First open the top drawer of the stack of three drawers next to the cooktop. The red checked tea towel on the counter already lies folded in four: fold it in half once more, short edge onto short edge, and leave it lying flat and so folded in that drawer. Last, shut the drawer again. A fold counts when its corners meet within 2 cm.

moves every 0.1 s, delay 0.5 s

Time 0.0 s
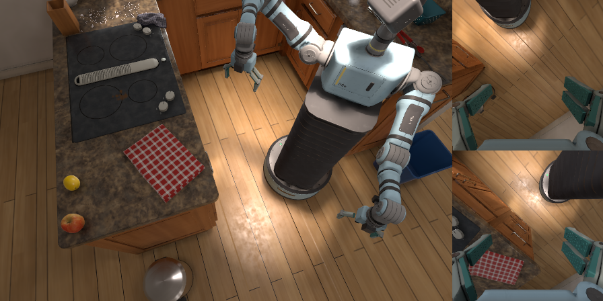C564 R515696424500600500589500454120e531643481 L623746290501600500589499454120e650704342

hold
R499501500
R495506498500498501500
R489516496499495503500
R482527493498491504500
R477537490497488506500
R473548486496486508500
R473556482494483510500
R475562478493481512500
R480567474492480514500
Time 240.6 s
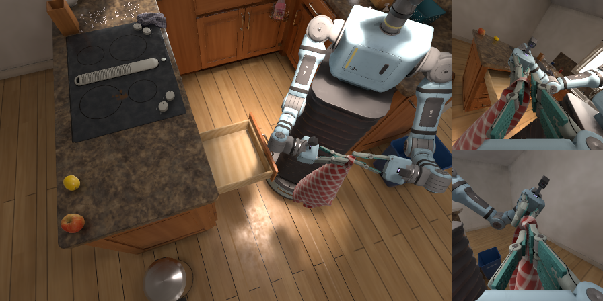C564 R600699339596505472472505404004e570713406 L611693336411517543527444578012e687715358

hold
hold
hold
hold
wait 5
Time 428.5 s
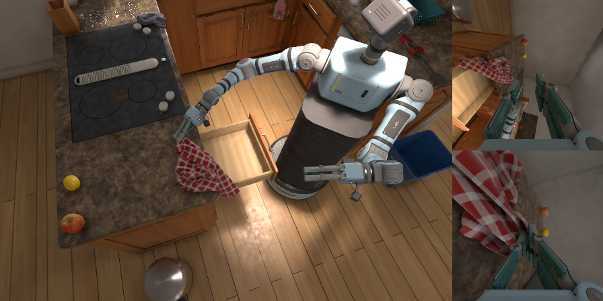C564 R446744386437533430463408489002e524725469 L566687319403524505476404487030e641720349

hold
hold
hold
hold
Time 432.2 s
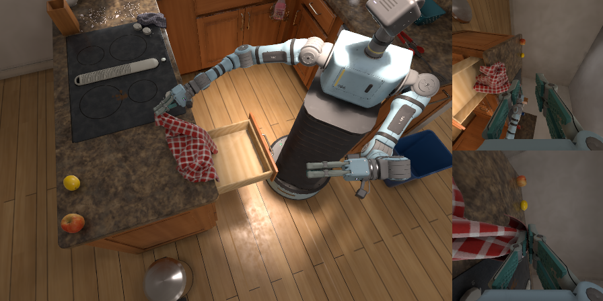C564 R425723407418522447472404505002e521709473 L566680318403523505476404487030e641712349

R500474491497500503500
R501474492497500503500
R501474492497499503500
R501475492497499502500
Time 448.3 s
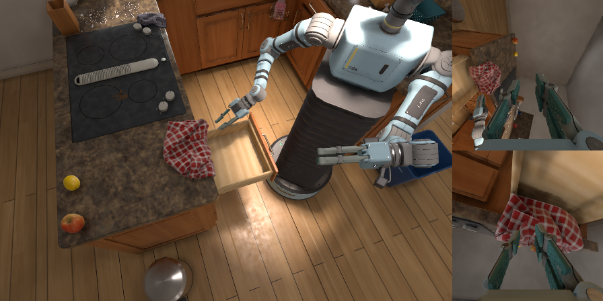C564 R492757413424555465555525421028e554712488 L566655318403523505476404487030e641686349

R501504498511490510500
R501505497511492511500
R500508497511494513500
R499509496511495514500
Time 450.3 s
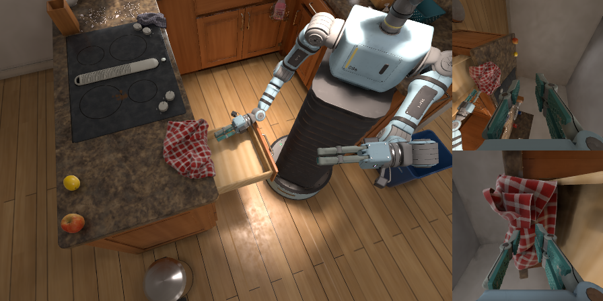C564 R489773405412512454512599502028e569727468 L566655318403523505476404487030e641686349

R500498504509497507500
R500497505512495509500
R501496506513495509500
R500496506514494510500
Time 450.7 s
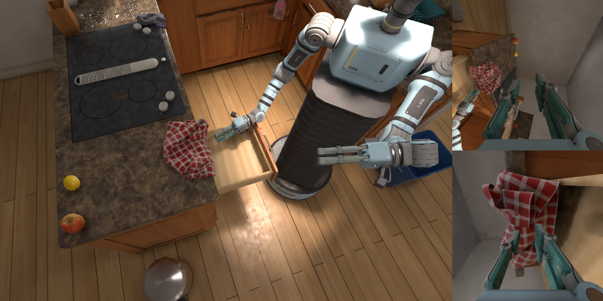C564 R489774404412511453510599505028e569728466 L566655318403523505476404487030e641686349

R500497507514494510500
R500496506513494510500
R500496506513494510500
R501496506514494510500
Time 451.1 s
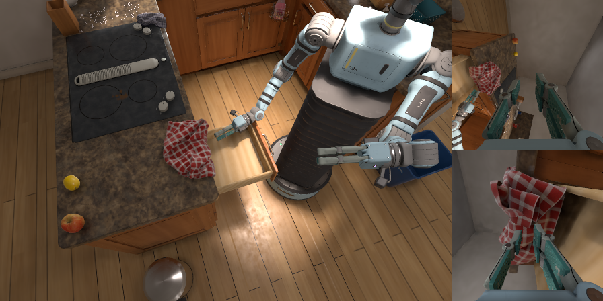C564 R489773406414509450499598519022e568727467 L566655318403523505476404487030e641686349

R501496506513495510500
R500496506513495510500
R500497506514494510500
R500497506514494510500
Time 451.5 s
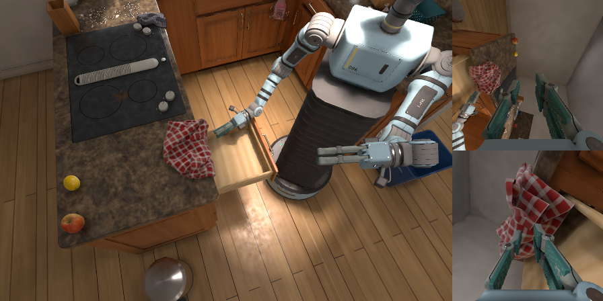C564 R489771409417508444483591538022e567726472 L566655318403523505476404487030e641686349

R499497506513494510500
R498497506513494511500
R497496505512494512500
R496496504511495512500
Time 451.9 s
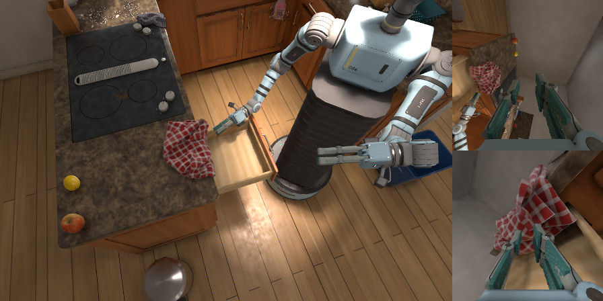C564 R489770411421508439467578553022e566724476 L566655318403523505476404487030e641686349

R495497504512495512500
R494498504512495512500
R494498504512494512500
R494498504512494512500
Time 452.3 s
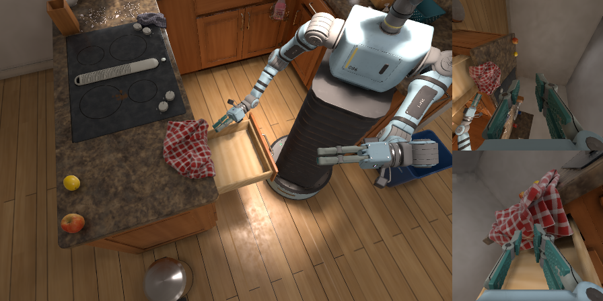C564 R489769414425509434451560563022e563721480 L566655318403523505476404487030e641686349

R494498504512495512500
R493497504512495513500
R494497504511495512500
R495498504510495510500
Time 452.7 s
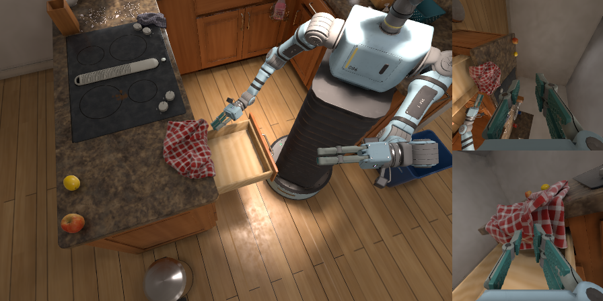C564 R487767415429507430437539567022e560720481 L566655318403523505476404487030e641686349

R496499503508496508500
R498499502505498505500
hold
R500500500
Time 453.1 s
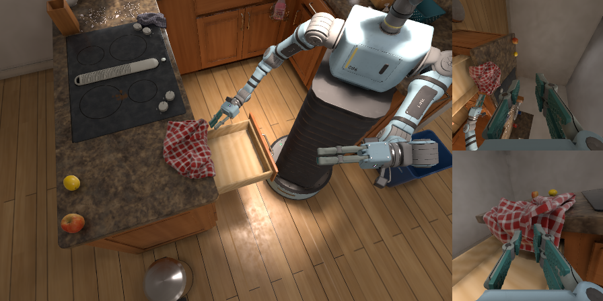C564 R484766417434508425426514566022e557718482 L566655318403523505476404487030e641686349

hold
hold
R497500497
R494500493500501500500
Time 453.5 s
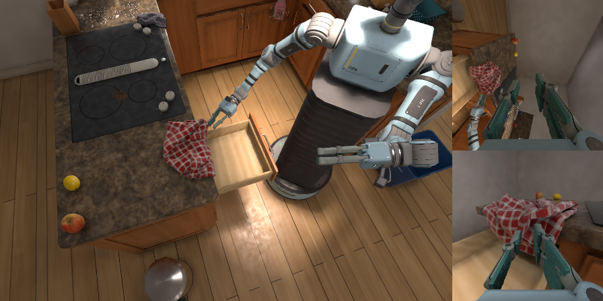C564 R483766418437509423423500563022e554717482 L566655318403523505476404487030e641686349

R493500491501501499500
R492500490501501499500
R492500490501502499500
R493500490501502499500
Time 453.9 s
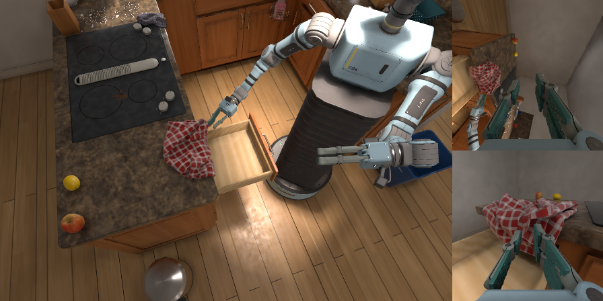C564 R483766418437509423423500563022e554717482 L566655318403523505476404487030e641686349

R493500491501501499500
R493500492501501499500
R496500495
hold
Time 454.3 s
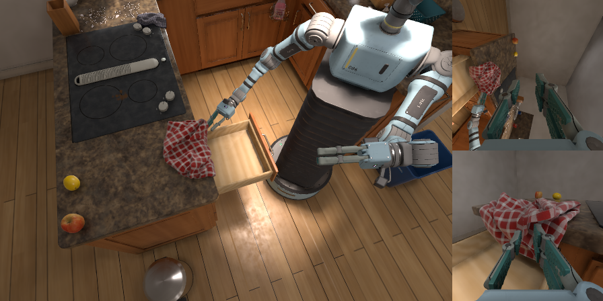C564 R479766414436510424424500564022e553717479 L566655318403523505476404487030e641686349

R501500500501500500500
hold
hold
hold
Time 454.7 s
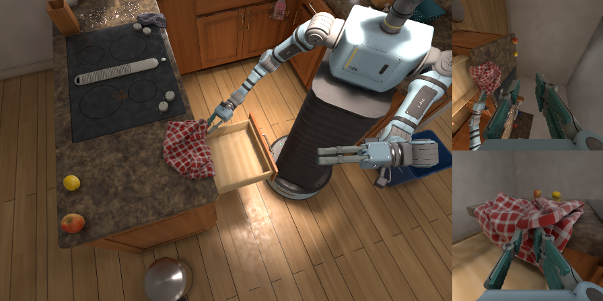C564 R476766410435512425425500566022e552718475 L566655318403523505476404487030e641686349

R500500500500500500478
hold
hold
hold
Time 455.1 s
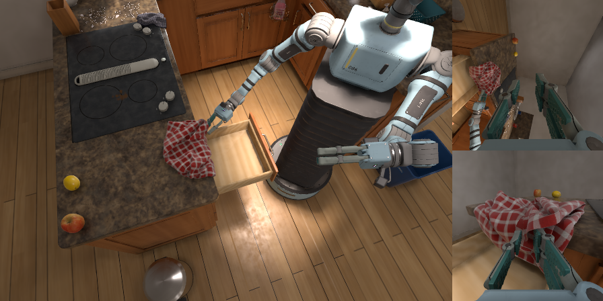C564 R477766410434512425425500566022e552718475 L566655318403523505476404487030e641686349

hold
hold
hold
hold
R501498500496501496500
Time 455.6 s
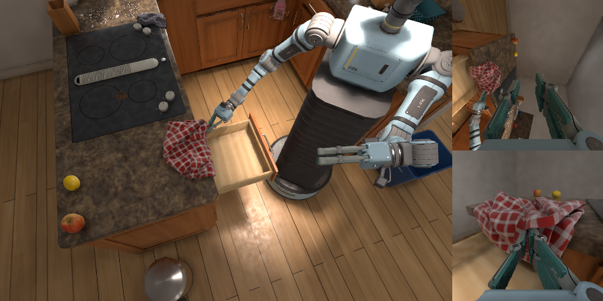C564 R476766410434512425425500566002e552718475 L566655318403523505476404487030e641686349

R503497499491502491500
R504497498488503488500
R505497497487504486500
R505497497487504486500
R505496498487503486500
R504496498487503486500
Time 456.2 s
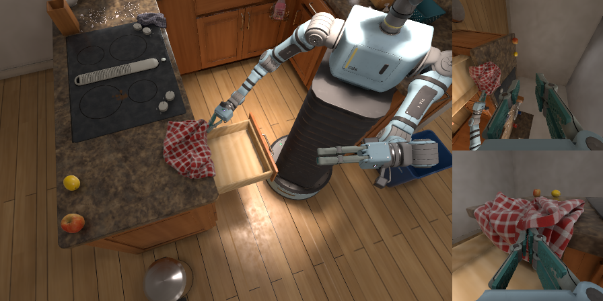C564 R477766410434512426426505567002e552718475 L566655318403523505476404487030e641686349

R504497498487503487500
R505498499487503487500
R505497499487503487500
R504497498487503486500
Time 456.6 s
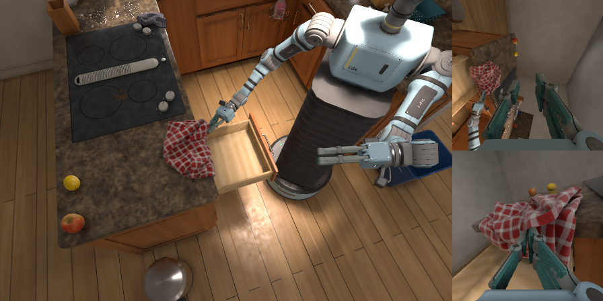C564 R479764409432512427435536567002e554718478 L566655318403523505476404487030e641686349

R504497497487504486500
R504497496487504486500
R504497495486503487500
R503498495486503487500
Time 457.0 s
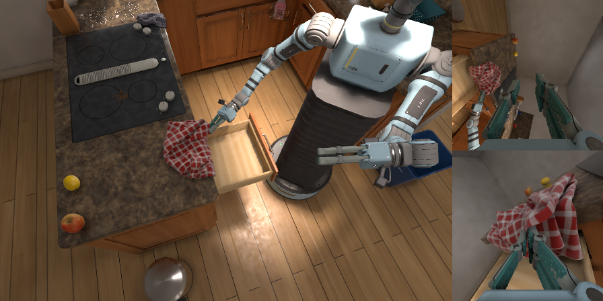C564 R480763408431512428447560560002e555718479 L566655318403523505476404487030e641686349

R503498495486504487500
R503498495487504487500
R504497495487503487500
R504497495487503487500
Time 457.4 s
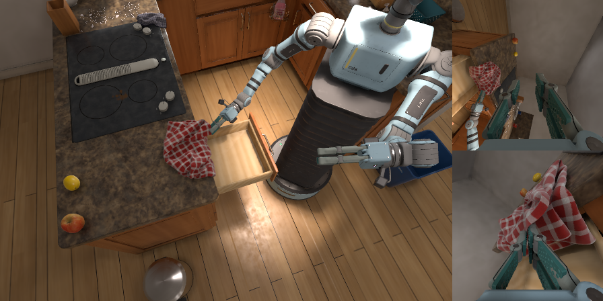C564 R482763407430513430462577551002e556718480 L566655318403523505476404487030e641686349

R504498495487503487500
R503498495488503488500
R503498496490503490500
R502498498494502495500
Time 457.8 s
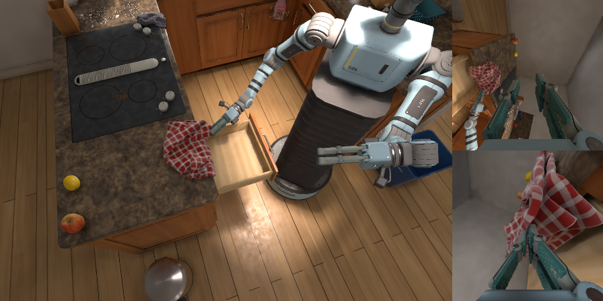C564 R483762405429512431481592535002e557719479 L566655318403523505476404487030e641686349

hold
hold
hold
R497501499
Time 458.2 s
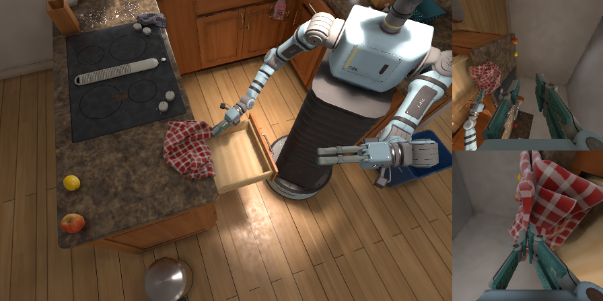C564 R484761403428513432500598518002e558720479 L566655318403523505476404487030e641686349

R494502497499500501500
R493503497498500502500
R494503497
R497502499
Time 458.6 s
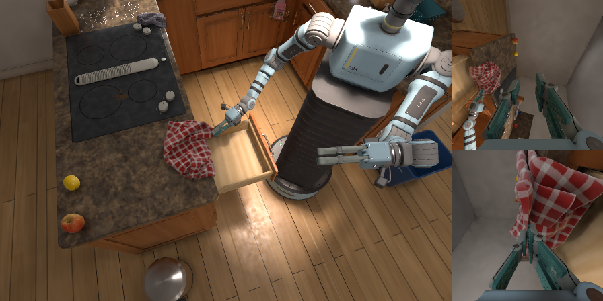C564 R484761402427513433503599515002e559720479 L566655318403523505476404487030e641686349

R499501500
hold
R500500500499500500500
hold
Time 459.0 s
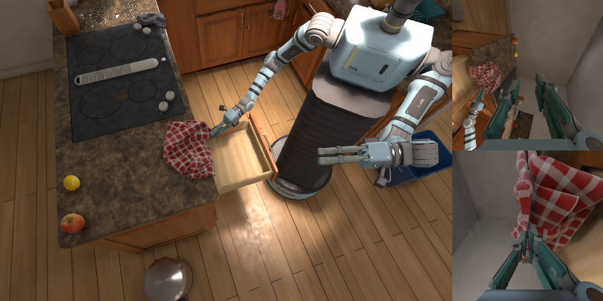C564 R482762401427510432501599513002e558721476 L566655318403523505476404487030e641686349

hold
R500500500500500500528
hold
hold
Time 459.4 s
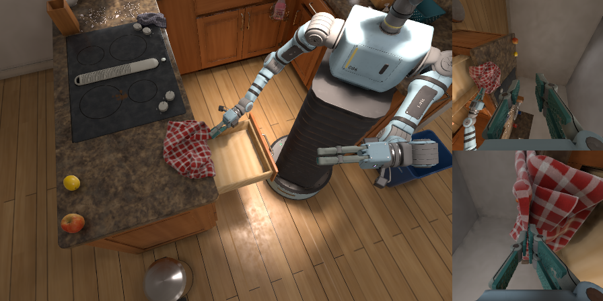C564 R482762401427510432501599513002e557721475 L566655318403523505476404487030e641686349

hold
hold
hold
R503503502500502499515
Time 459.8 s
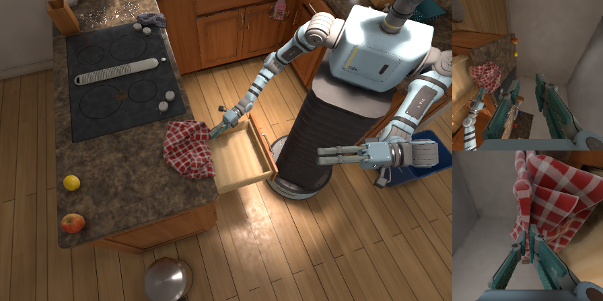C564 R481762401427509432501599513010e557721475 L566655318403523505476404487030e641686349

R506507504499504498500
R508508504498505497500
R508508503498505497500
R507508502498505497500
R507509502498507497500
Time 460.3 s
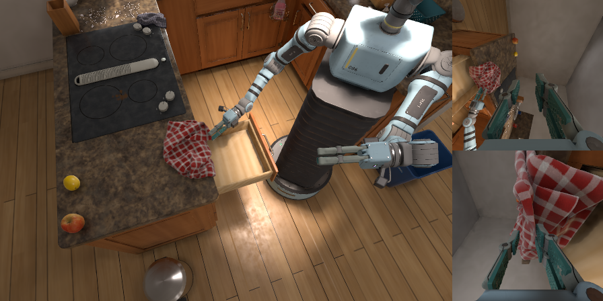C564 R481762401427509432501599513030e557721474 L566655318403523505476404487030e641686349

R507509502499508498500
R508510503499508498500
R505506502
R502502500500501499500
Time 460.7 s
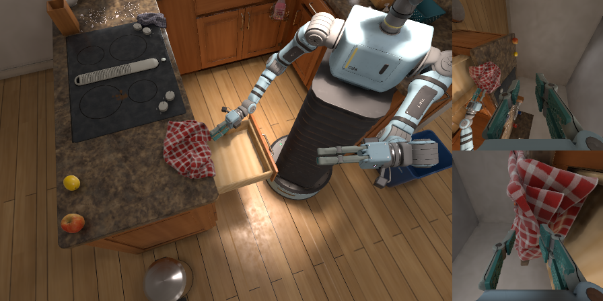C564 R484765403423511437505599510045e561723474 L566655318403523505476404487030e641686349

R500500500
hold
R499500500500501500540
R498498497500506501500
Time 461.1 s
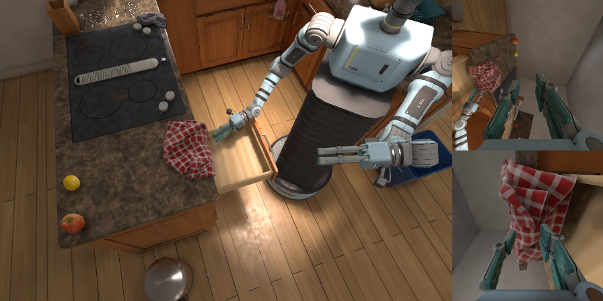C564 R487769404417512445510599507045e566726471 L566655318403523505476404487030e641686349

R495497495499511501500
R493496493499515501500
R492496492500517502500
R492496492500517502500
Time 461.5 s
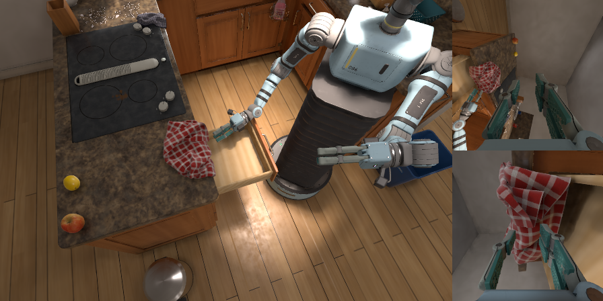C564 R488770404417513446511599507045e566726471 L566655318403523505476404487030e641686349

R492497494499515501500
R492498496499510500500
R492499497500505500500
R491500498
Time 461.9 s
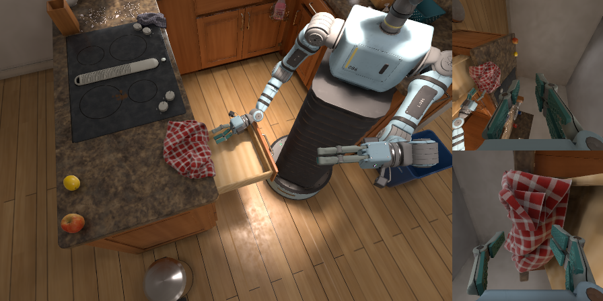C564 R486769402410511458510599504085e568728465 L566655319403523505476404487030e641686349

R489500499500502499500
R489499498
R489500498500502500500
R489500498
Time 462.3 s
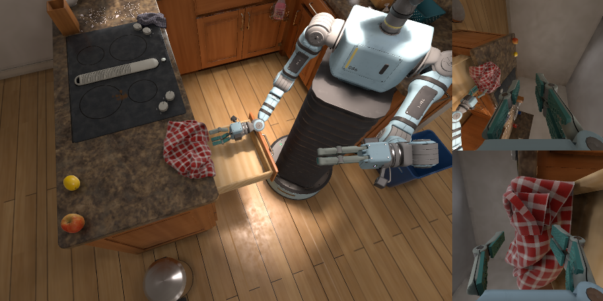C564 R482768400403509477509600502085e568729453 L566655318403523505476404487030e641687350

R491500499
R495500500
R498500500500501499500
hold
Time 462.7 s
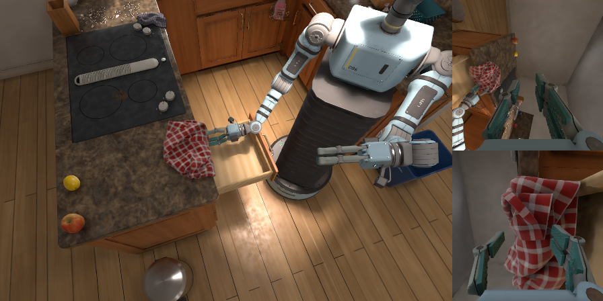C564 R477767399403509480509600502085e564727447 L566655319403523505476404487030e641686349

R500499500
hold
hold
hold
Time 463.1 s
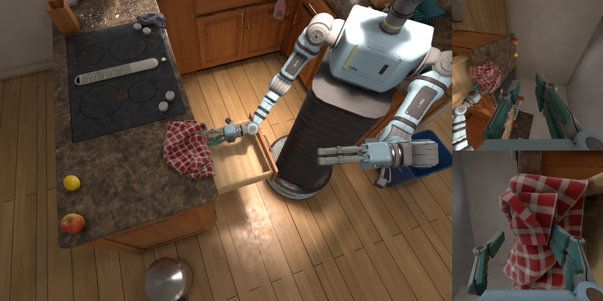C564 R474768398402509481509600502085e562727445 L566655318403523505476404487030e641686349

R499498500
R497496500
R498495500
R500494499
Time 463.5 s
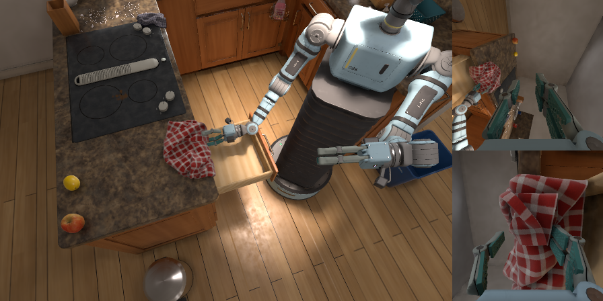C564 R474767398402509481509600502085e562727445 L566655318403523505476404487030e641686349

R503495500
R504495501
R506495502
R506494502
R506494502
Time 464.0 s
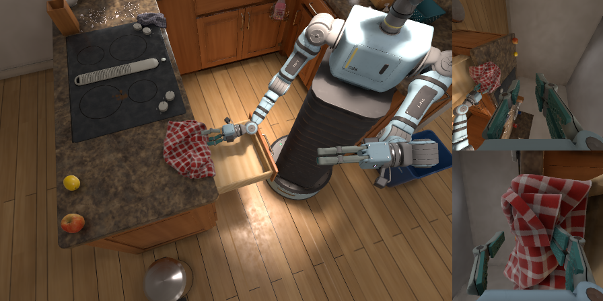C564 R473766398402510481509600502085e561726446 L566655318403523505476404487030e641686349

R506493502
R505493502
R504493502
hold
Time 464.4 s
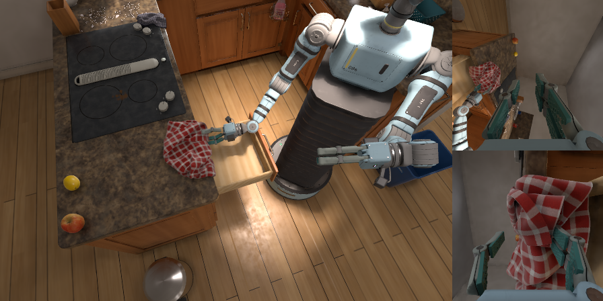C564 R474764398402510481510600502085e563727449 L566655318403523505476404487030e641686349

hold
hold
hold
hold
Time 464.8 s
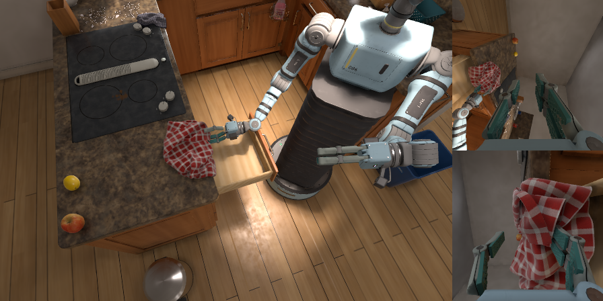C564 R477761399402510481510599502085e565728452 L566655318403523505476404487030e641686349

hold
hold
hold
hold
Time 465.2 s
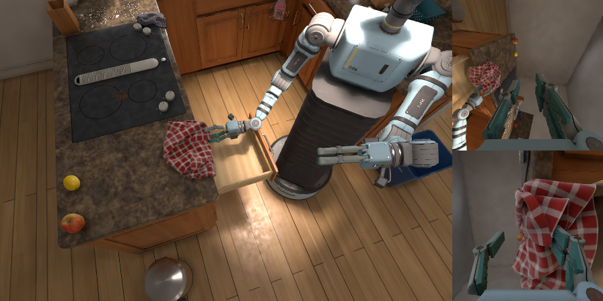C564 R477761399402510481509600502085e565728453 L566655318403523505476404487030e641686349

hold
hold
hold
hold
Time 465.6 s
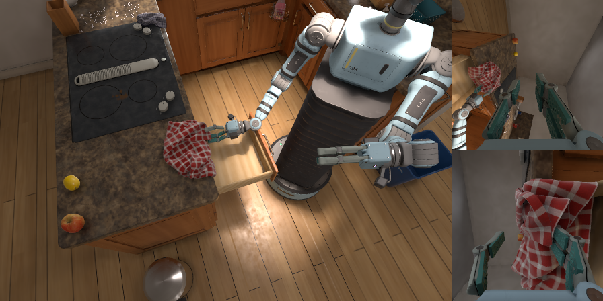C564 R477760399402509481509600502085e565728453 L566655318403523505476404487030e641686349

hold
hold
hold
hold
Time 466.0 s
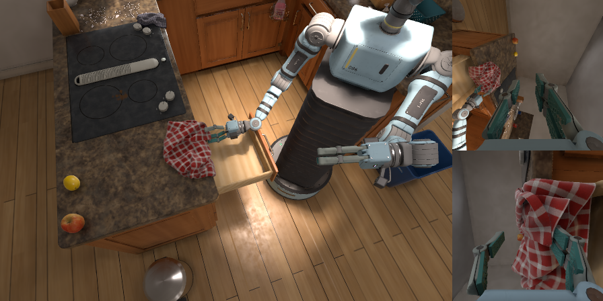C564 R477760399402510481509600502085e565728453 L566655318403523505476404487030e641686349

R502497501
R505495502
R506493502
R505493502
R504493501
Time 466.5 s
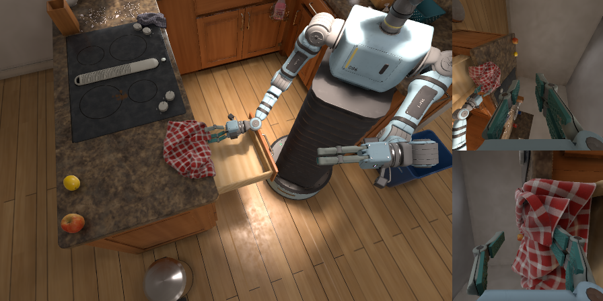C564 R477760399402510481509600502085e565728453 L566655318403523505476404487030e641686349

R503492501
R502492501
R502492501
hold
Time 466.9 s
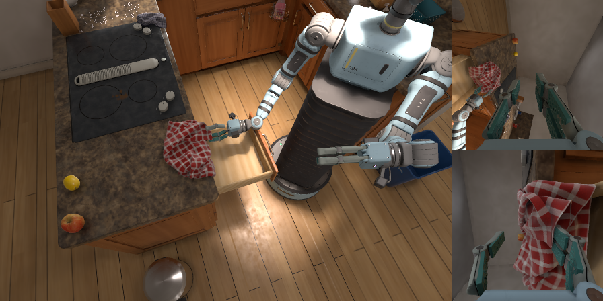C564 R479758400402510481510600502085e566728456 L566655318403523505476404487030e641686349

hold
hold
R494499498
R489498496
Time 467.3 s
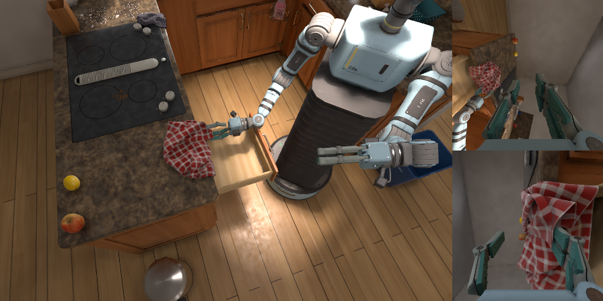C564 R480755400402510481510600502085e567728458 L566655318403523505476404487030e641686349

R492498497
R497500499
hold
hold
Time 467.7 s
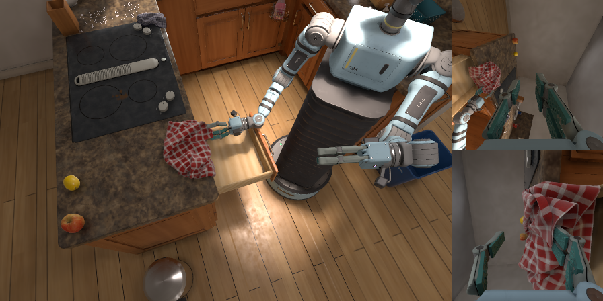C564 R480755400402510481509600502085e567728459 L566655318403523505476404487030e641686349

hold
R504506501500500500460
R506513502500500500460
R507517502500500500460
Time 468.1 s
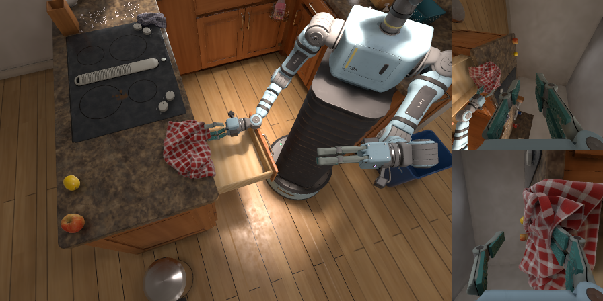C564 R477754399402509481509600502085e565728457 L566655318403523505476404487030e641686349

R507515501500500500460
R506513501500500500460
R505509501500500500461
R503505501
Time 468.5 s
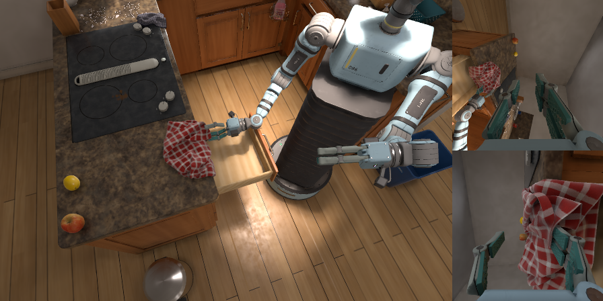C564 R478756400402509481509600502082e565728457 L566655318403523505476404487030e641686349

hold
hold
hold
hold
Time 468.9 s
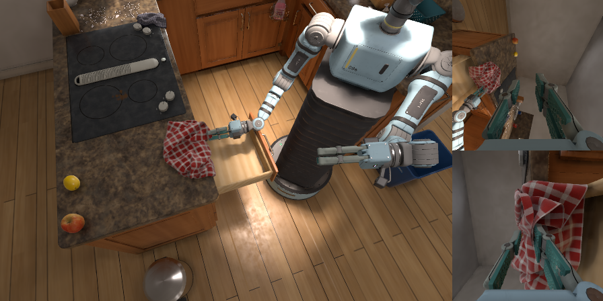C564 R481762400402509481509600501015e568729454 L566655318403523505476404487030e641686349

hold
R497490497496499497500
R494481494491498494500
R494476492489497492500
R494475493488497493500
R493473492488497493500
